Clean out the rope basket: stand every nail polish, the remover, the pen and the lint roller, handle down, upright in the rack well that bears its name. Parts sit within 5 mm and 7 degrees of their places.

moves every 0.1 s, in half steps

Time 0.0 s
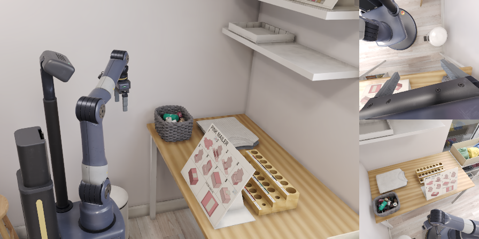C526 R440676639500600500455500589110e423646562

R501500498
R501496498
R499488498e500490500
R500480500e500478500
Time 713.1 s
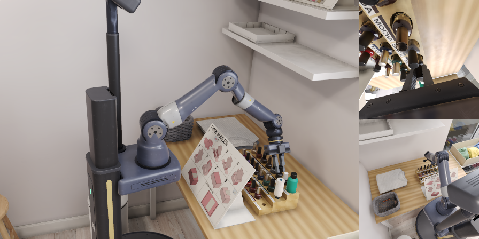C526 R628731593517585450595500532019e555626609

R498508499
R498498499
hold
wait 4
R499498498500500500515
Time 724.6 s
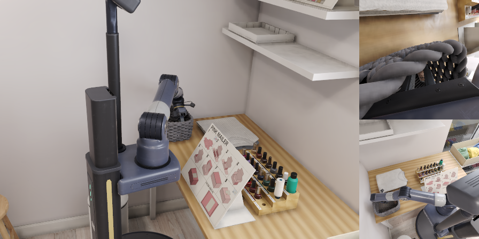C526 R517749721519579441525438425023e495661683

R504506491
R504506491
R502508491
R502508491
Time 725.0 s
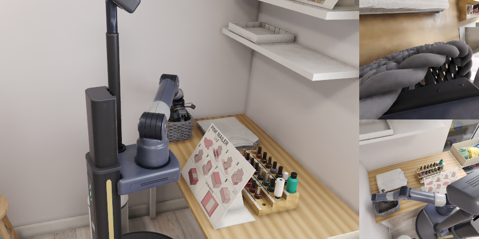C526 R518752719519579441525438425023e495661682

R502506493
R502506493
R502508491
R502508491
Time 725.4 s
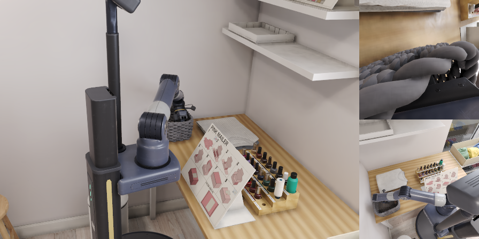C526 R519753718519579441525438425023e496661682

R499498498
hold
hold
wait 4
R499500498502500501500
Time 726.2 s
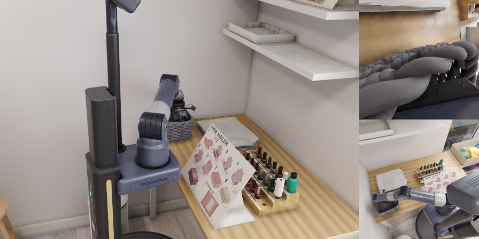C526 R519753718519579441525438425023e496661682

R499502498504500501503
R499504498507500502500
R498506499509500504497
R499506496509500504500
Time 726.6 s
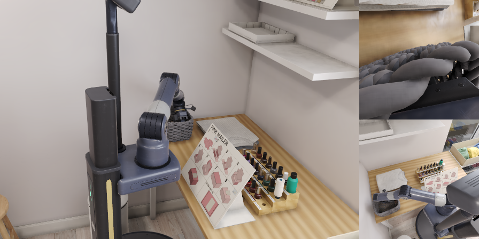C526 R518754719518582445526442423023e496658682

R499498498500500500500
R500496500498500499500
hold
hold
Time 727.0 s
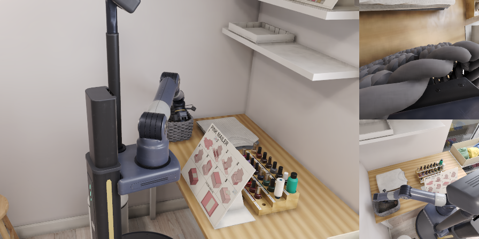C526 R518754719518582445526442423020e496658682

hold
hold
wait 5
R499498498502500501497
hold
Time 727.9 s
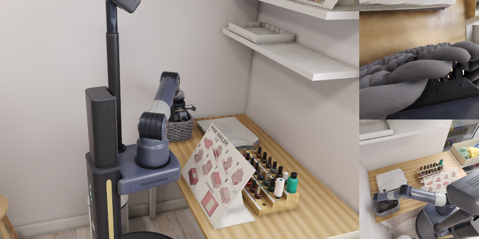C526 R518754719517583446526444422017e496657682

hold
R499500496502500499497
hold
R499500498500500500497
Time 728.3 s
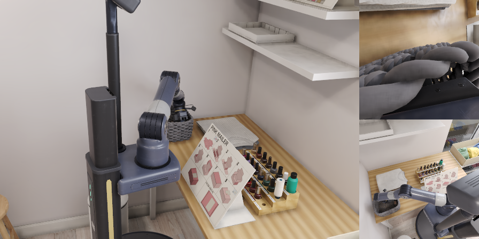C526 R518754719517583447526444421015e496656681

hold
hold
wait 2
R498498499500500500495
R498496499
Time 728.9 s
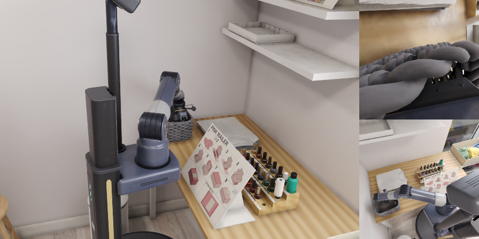C526 R518754719517583446526444422015e496657682

R496494501
R494492502502500499500
R491492505504500501504
R490492507509500504500
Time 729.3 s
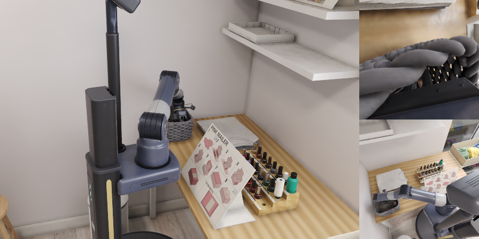C526 R517753720517584448527446420015e496656681

R488492510516500506500
R487490512521498507500
R485492513523498508500
R483494513524500510500
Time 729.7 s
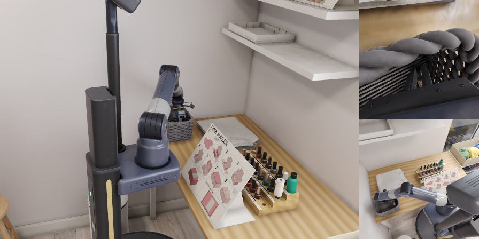C526 R514752723513592462530460413015e495648679

R485494513523500508500
R485494513521498509500
R486494510519498507500
R490494507516500506500
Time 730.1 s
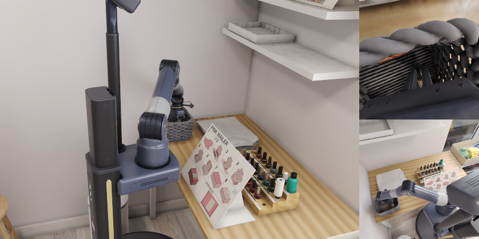C526 R511751726508597476533475409015e495640676

R493494504512500505500
R495496504507500502500
R498498501504500501500
hold
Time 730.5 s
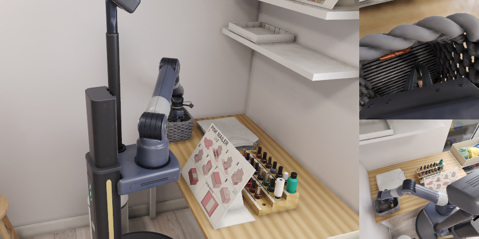C526 R510751727506598481533480408015e495637675

hold
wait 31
R499496498
R499492498
R499484498
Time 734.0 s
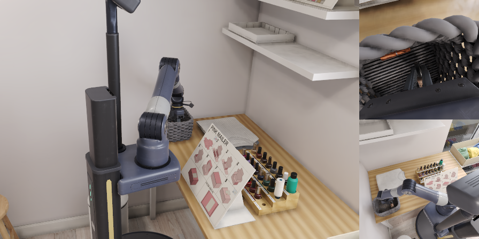C526 R510750727506598481533481408015e495637674

R499476498
R499460498
R499444496
R499430496
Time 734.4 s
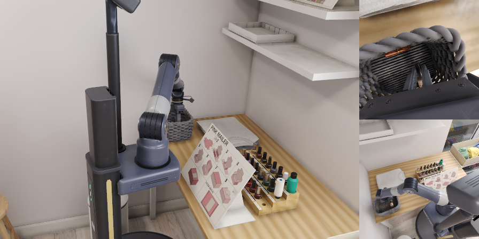C526 R510740726506598482533481408015e495632672

R499426496
R503424495
R507428490502502499500
R512438476504508499500
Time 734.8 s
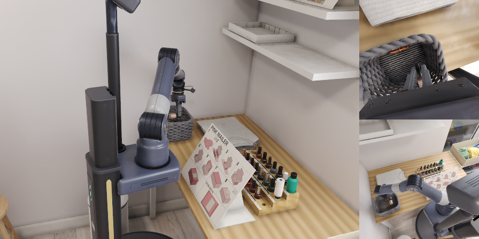C526 R511724725506598483532482407015e494622666

R516448462508512498500
R523460448512514497500
R526468437513518496500
R523474429513520496500
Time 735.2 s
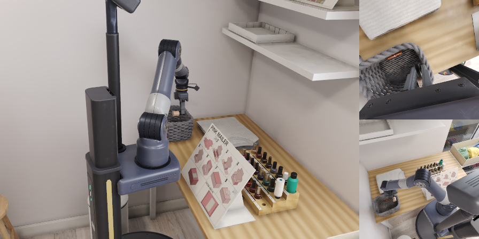C526 R516716713507599491519490402015e495610654

R520482424513520496500
R516498425512518497500
R511516428510518497500
R509534435508516498500
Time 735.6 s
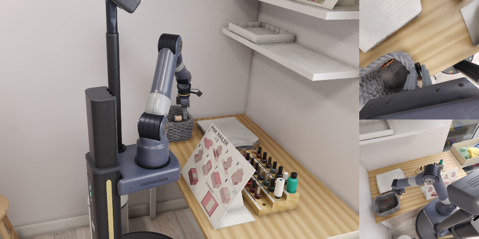C526 R519718697508600499505498400015e496601641

R508548440506514498500
R505564445502514501500
R500574448501514502500
R497580447501512502500
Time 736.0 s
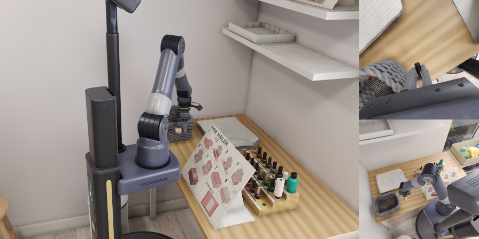C526 R520733686508600500495500400015e499602642

R493580448501510504500
R492570459501508504500
R493560469501506502500
R497546482
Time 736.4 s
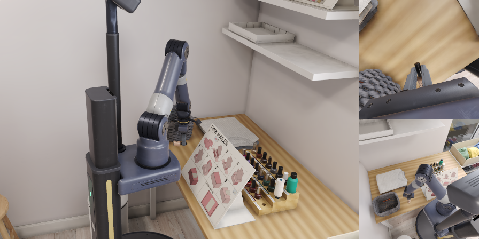C526 R518748678506600500489500401015e504609650

R500532494
R500520500
R500510500
R499504498
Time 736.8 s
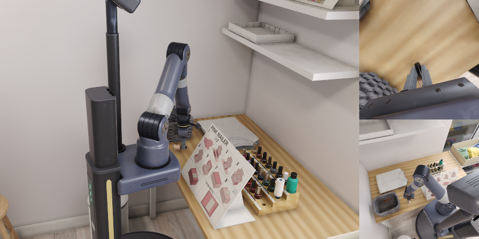C526 R518752678506600500489500401015e505613654

hold
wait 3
R500500500
R500504500
R501506498
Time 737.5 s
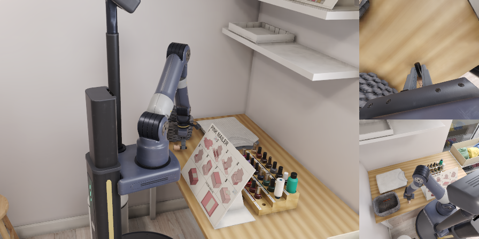C526 R518753678506600500489500401015e505613654

R501506498
R501506498
R499508498
R499510498
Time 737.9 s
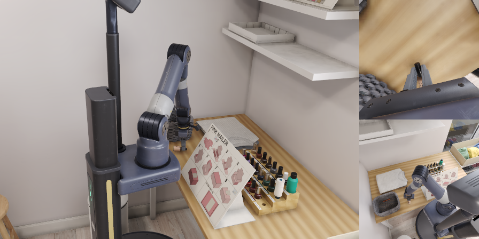C526 R518755678506600500489500401015e506615656

R499508498
R499508498
R499508498
R499506498
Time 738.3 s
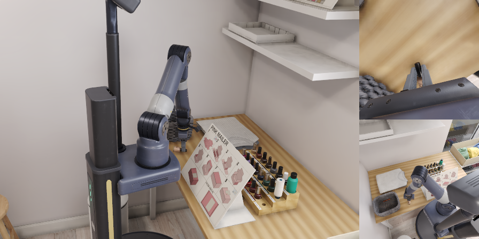C526 R519756678506600500489500401015e507616657

R499498498
hold
hold
hold
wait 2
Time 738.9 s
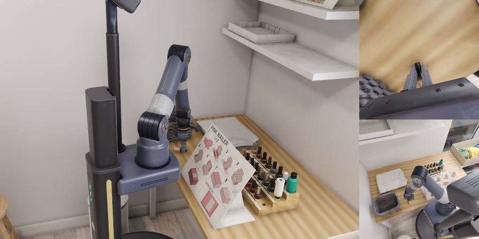C526 R518756678506600500489500401015e506616657

R499498498500500500523
hold
hold
hold
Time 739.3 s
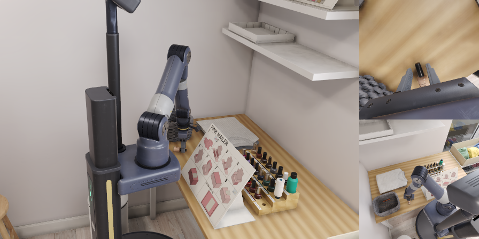C526 R518756678506600500489500401038e506616657

hold
hold
R501496498
R501492498
R499484498
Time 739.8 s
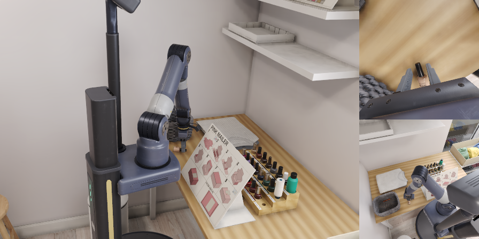C526 R519755678506600499489500401038e506616656

R499474496
R499468496500502500500
R501466496500506500500
R501470498499512502500
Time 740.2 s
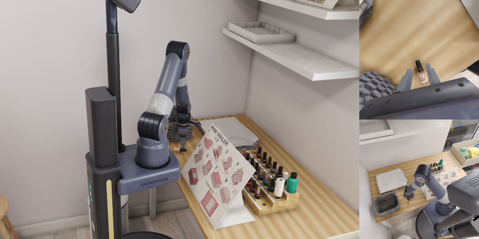C526 R518748677506600499486500401038e505611652

R505480495497518503500
R506490492497526503500
R507496490495532505500
R507500490493534506500
